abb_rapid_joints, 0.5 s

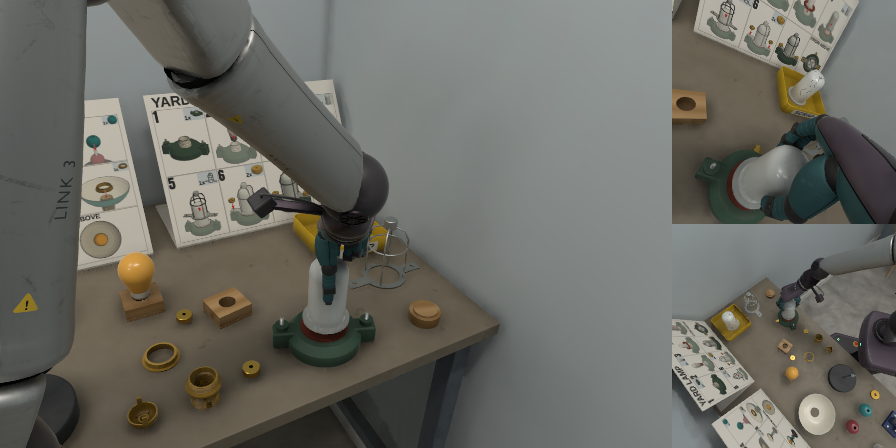R joints 6 22 -5 111 59 30 -89, 533 -4 118, 0 0 -100, 87 50 0, 51, tips 16 9 125, 24 76 126, 6 76 125, -10 43 56, -22 42 51. Torso joints 586. Camera 6 -278 558, 77 39 -50, 48 -87 6
MoveAbsJ [6.4,22.3,-5.4,111.1,58.9,29.9,-89.1], vmax, fine, tool0;
g_MoveTo 51.3;
Set_thumb [15.8,9.5,124.7];
Set_index [23.7,75.9,125.6];
Set_middle [6.1,75.6,125.5];
Set_ring [-9.8,43.0,56.1];
Set_little [-21.9,41.8,50.9];
Set_torso [586.4];

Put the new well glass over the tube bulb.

MoveAbsJ [6.7,22.9,-5.0,111.0,59.6,29.5,-90.0], vmax, fine, tool0;
g_MoveTo 36.6;
Set_thumb [16.1,25.4,123.3];
Set_index [22.6,67.6,124.4];
Set_middle [6.1,68.3,123.8];
Set_ring [-10.0,42.8,56.0];
Set_little [-21.4,41.4,51.2];
